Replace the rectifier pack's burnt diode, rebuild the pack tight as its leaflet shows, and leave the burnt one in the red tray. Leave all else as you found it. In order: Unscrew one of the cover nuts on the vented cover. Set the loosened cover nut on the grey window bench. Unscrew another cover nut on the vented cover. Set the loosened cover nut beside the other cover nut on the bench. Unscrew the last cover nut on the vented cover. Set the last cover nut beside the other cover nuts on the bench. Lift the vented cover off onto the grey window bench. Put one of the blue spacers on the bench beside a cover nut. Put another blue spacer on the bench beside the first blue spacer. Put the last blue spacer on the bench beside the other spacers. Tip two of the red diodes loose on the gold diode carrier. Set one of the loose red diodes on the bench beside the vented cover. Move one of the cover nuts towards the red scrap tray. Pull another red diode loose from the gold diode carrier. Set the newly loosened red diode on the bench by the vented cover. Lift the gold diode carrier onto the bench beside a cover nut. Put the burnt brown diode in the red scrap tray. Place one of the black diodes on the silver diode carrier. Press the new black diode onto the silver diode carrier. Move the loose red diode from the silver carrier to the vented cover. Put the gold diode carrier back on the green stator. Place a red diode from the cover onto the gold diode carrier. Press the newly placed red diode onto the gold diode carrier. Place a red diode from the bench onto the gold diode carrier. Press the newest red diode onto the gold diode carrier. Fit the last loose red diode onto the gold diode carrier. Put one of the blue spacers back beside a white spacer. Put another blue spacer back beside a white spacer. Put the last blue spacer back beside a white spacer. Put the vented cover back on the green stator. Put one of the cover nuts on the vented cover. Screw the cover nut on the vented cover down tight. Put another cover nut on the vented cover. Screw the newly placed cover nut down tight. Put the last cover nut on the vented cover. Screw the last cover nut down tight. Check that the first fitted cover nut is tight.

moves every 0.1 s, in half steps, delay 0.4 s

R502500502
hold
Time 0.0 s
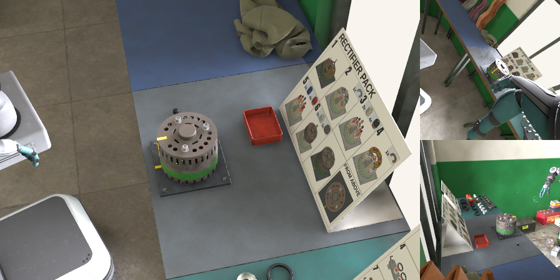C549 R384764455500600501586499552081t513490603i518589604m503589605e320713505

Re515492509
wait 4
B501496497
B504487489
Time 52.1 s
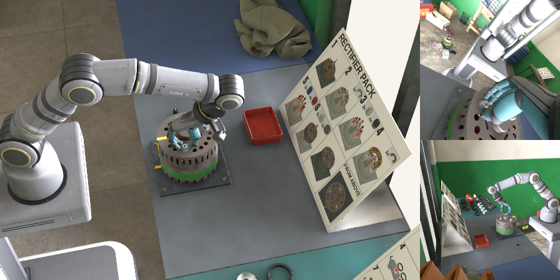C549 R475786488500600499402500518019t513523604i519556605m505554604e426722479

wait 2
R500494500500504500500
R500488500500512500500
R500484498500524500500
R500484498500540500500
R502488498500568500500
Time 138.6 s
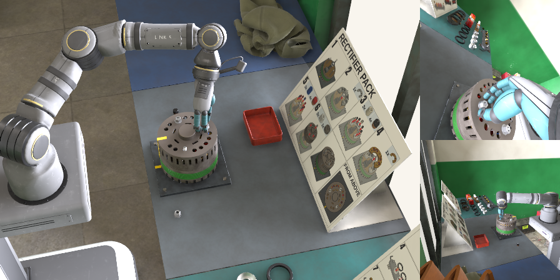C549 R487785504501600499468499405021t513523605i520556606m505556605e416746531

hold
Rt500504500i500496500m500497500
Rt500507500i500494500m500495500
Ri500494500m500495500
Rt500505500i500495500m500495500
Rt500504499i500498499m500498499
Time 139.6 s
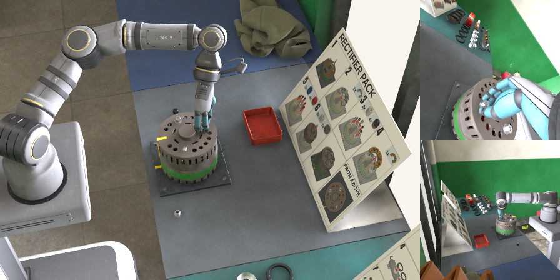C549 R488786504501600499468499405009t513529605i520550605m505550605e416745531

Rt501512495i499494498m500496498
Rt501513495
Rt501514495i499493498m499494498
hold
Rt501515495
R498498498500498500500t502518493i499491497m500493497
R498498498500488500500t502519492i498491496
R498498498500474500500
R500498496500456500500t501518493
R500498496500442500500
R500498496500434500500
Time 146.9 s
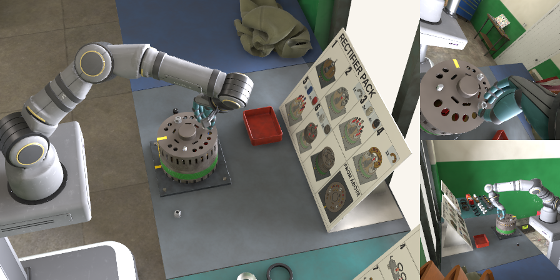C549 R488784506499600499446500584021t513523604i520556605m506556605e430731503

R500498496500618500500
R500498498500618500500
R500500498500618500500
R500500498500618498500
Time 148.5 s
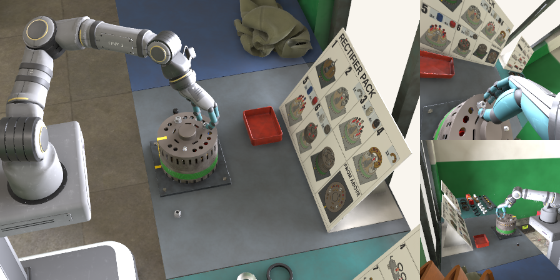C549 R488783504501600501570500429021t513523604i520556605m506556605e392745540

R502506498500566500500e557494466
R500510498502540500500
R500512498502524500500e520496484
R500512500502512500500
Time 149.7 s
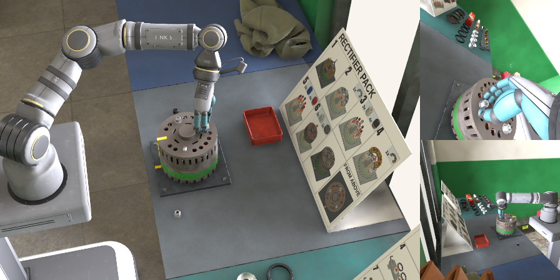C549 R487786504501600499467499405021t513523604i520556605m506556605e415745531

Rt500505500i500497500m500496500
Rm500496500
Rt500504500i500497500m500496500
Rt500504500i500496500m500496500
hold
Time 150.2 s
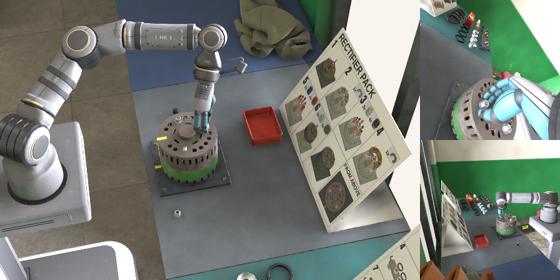C549 R487786504501600499467500405019t513524604i520556605m506555605e416744531

Rt500499500i500496500
Rt500504499i500499500m500498499
Rt501512496i499497499m499495498
Rt502520492i499494497m499492496
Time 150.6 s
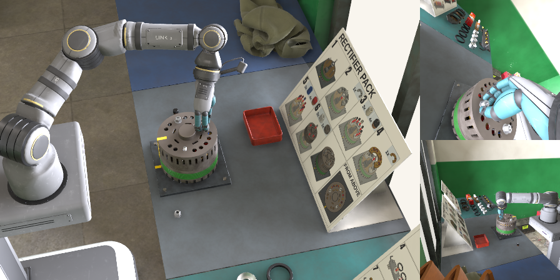C549 R487786504501600499467500405010t513528605i520552605m506550605e416745530

Rt502519492i499493497m499492496
Rt501519493i499492497m500491496
Rt501518493
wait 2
R502498496500488500500
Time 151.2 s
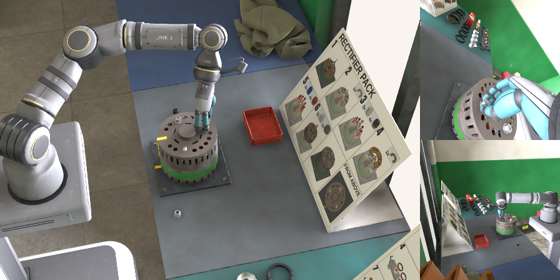C549 R487786505501600499468500405006t513531604i520550604m505549605e416745530

R500498496500474500500
R500498496500456500500
R500498496500442500500
R502498496500434500500
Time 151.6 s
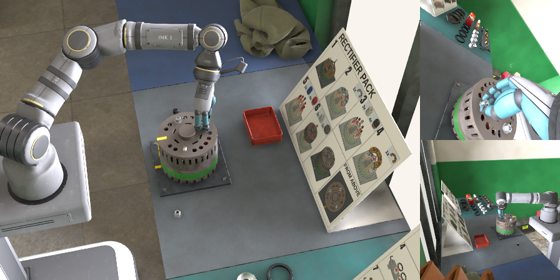C549 R487786505501600499468499405006t513531604i520549604m505549605e416745531

R502498496500432500500
R502498496500432500500
R502498496500432498500
R502498496500432498500
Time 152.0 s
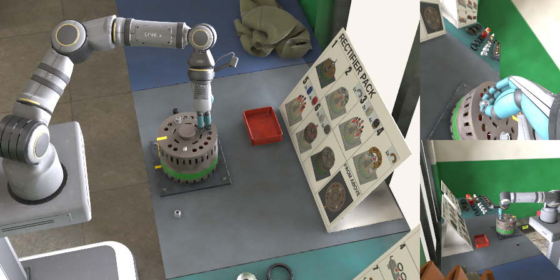C549 R488786504501600500497500400006t513531604i520549604m505549605e409742533

R502498496500432500500
R504498498500432500500
R504498498500432500500
R504498498500432500500
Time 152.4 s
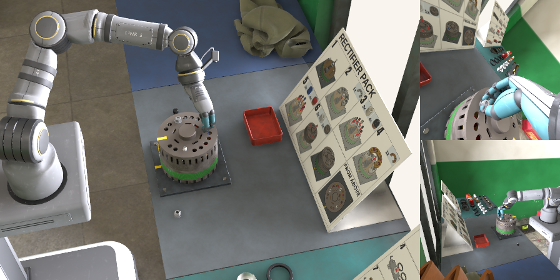C549 R488786504501600500540500408006t513530604i520549604m505549605e398735534

R504498498500432500500
R504498498502432500500
R504498498502430500500
R504498498502430500500
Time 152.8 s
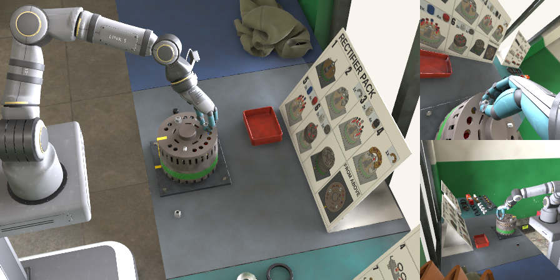C549 R488786504501600500575499434006t513530604i520549604m505549605e390726528

R504500498500432500500
R504500498502432502500
R502500498502432502500
R502498498502432500500
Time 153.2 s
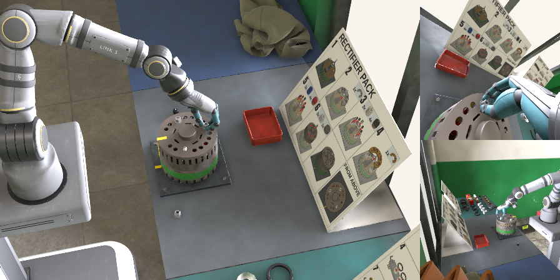C549 R489786504501600501596500472006t513530604i520549604m505549605e388714513

R502498498500432500500
R504498500502432500500e524504502
R504498500502430500500e533510527
R504498502502430500500e540516542
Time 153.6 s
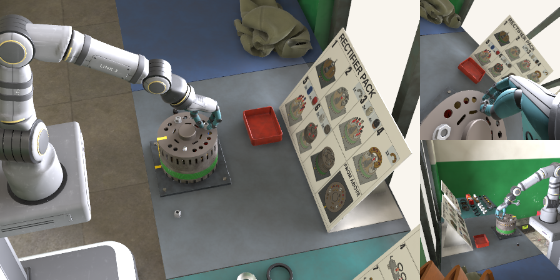C549 R489786505500600501599500516005t514531604i520549604m505548605e392706492

R504498502502430500500
R504498502502430500500t500517493m499491495e555530549
R504498502502430500500e559536550
R504498502502432500500e563542548
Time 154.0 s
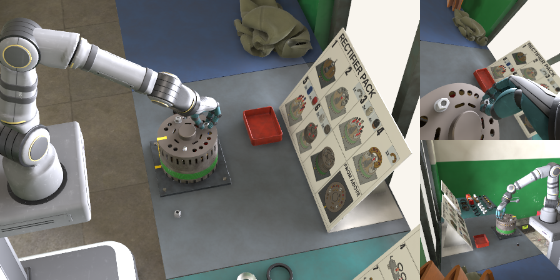C549 R489786505500600500580500561005t514531604i521549604m505549605e398707492

R504498502502432502500e564544538
R504498502500430502500e566548532
R502498502500430502500e563552526
R502498502502430500500e558552518
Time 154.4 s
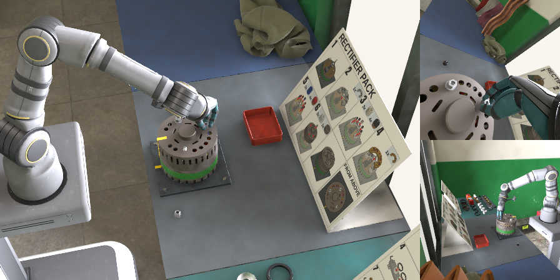C549 R489786505500600500551500586005t514531604i520549604m505548605e405711498

R502498502502430500500
R502498502500430502500
R502498502500432502500
R500498502500432502500
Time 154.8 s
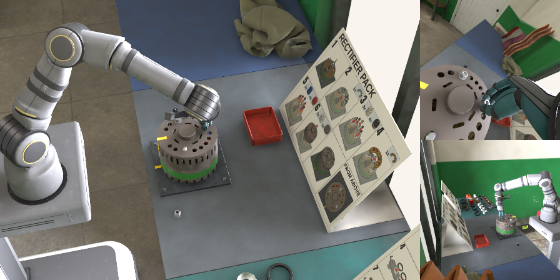C549 R489786505499600500509500600005t514531604i520549604m505548605e416719504

R500498502502432502500
R500498502502442502500
R500498502502456500500
R500498502500476500500t499517493m500490495
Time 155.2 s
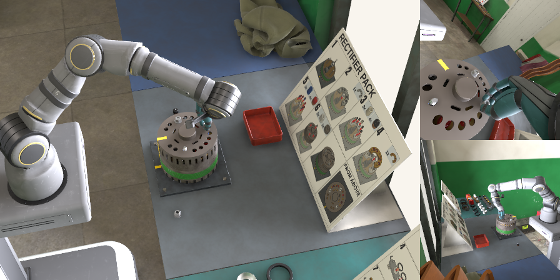C549 R488786506499600499466500594005t514531604i520549604m505548605e426727504

hold
hold
hold
Rt499509497i499496499m500495498
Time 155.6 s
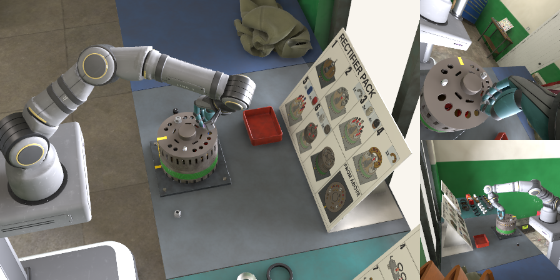C549 R488786506499600499435500576005t514531604i520549604m505548605e432733503

Rt501500500i500499500m500499500
Rt500499500i500501500m500501500
Rt500499500i500502500m500502500
Rt499499500i500502500m500503500
Rt500498500i500503500m500504500
Rt499494500i500506500m500506500
Rt499493500
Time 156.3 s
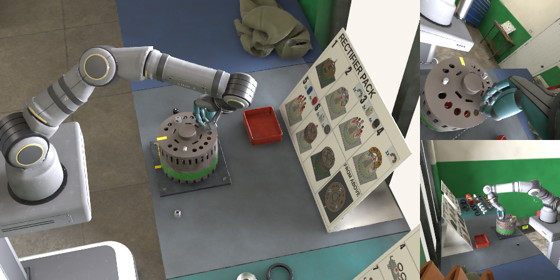C549 R488786506499600499435500576008t514529604i521551605m505549605e432734503

Rt499495500i499502500
Rm501501500
hold
hold
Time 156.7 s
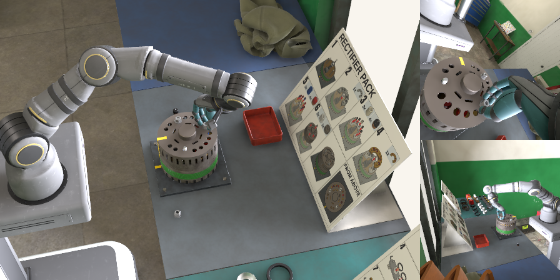C549 R488786506499600499435500576016t513526604i521555605m505554605e432734503

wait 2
R500494498500504500500
R498488498500512500500
R498484498500524500500
R500484498500540500500
R502490498500568500500
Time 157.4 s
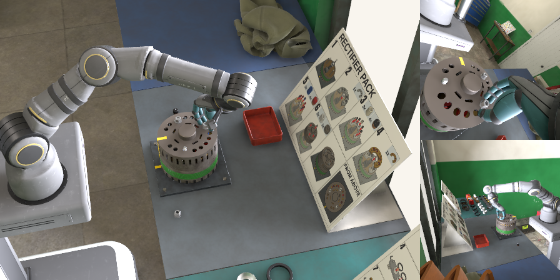C549 R488786506499600499435500576021t513522604i520556605m506556605e432734503

R502494500500596500500
R500496498500612500500
R498496498502618500500
R498498498500618500500
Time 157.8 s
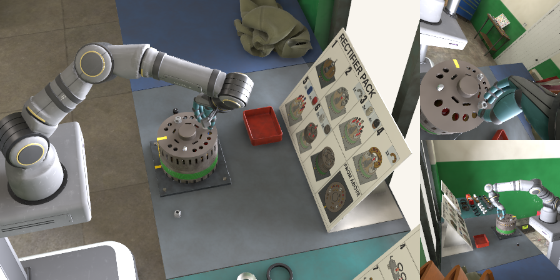C549 R488784506499600499446500584021t513522604i520556605m506556605e430731503

R498500498500618500500
R500500498500618500500
R500500498500618498500
R500498498498618498500
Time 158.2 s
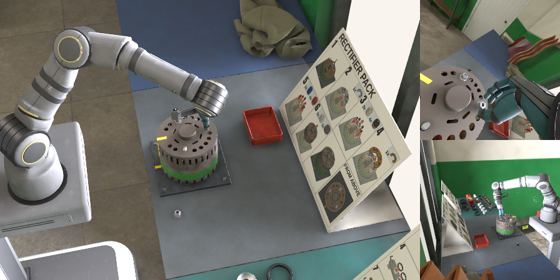C549 R489783506499600500509500600021t513522604i520556605m506556605e418722506

R500498498498618500500e428552598
R500496500498616498500
R502496502498616498500e464618616
R502498502498618498500
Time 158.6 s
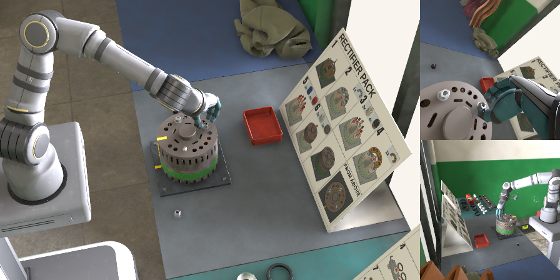C549 R489783505499600502582500558021t513522604i520556605m506556605e396717515

R502502502498618500500
R500502502500620500500e522584540
R500502500500620500500e537536510
R502500498500620500500e554506493
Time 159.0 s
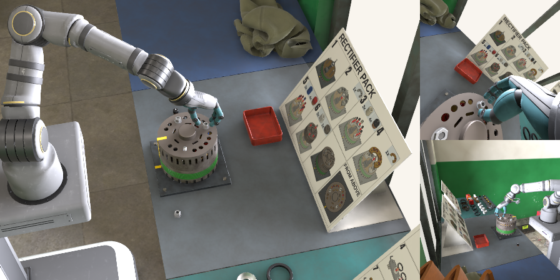C549 R489782504500600502599500487021t513522604i520556605m506556605e389735535

R504500498498620500500e573500483
R502500498498620498500e590506473
R502500498498614498500e595504462
R502502498500592500500e581500462
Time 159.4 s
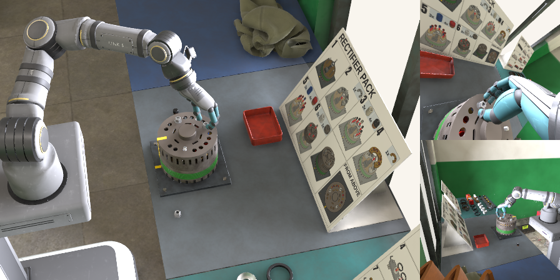C549 R488783504500600501570501428021t513522604i520556605m506556605e392746540

R502504498500566500500e559492466
R500510498502540500500
R500512498502524500500e520496484
R500512498502512500500
